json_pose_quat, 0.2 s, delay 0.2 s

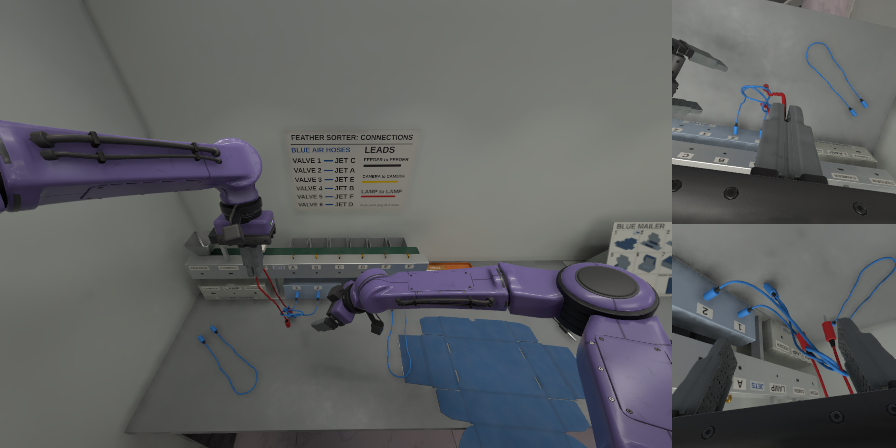R 480 29 210, 25 55 -80, -91 41 -1, 89. L 446 168 425, -18 0 -98, -1 100 0, 3. Base. Head 0 38. Camera 137 0 785, 79 0 -62, 0 -100 0
{"right": {"position": [0.480, 0.029, 0.210], "rotation": [0.270, -0.515, 0.796, 0.171], "gripper": 0.089}, "left": {"position": [0.446, 0.168, 0.425], "rotation": [0.088, 0.005, -0.996, -0.001], "gripper": 0.003}, "base": [0.000, 0.000, 0.000], "head": [0.000, 0.665]}

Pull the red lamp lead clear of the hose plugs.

{"right": {"position": [0.476, 0.018, 0.209], "rotation": [0.264, -0.519, 0.795, 0.171]}, "left": {"position": [0.435, 0.162, 0.424], "rotation": [0.106, 0.005, -0.994, -0.001], "gripper": 0.000}, "head": [-0.001, 0.664]}
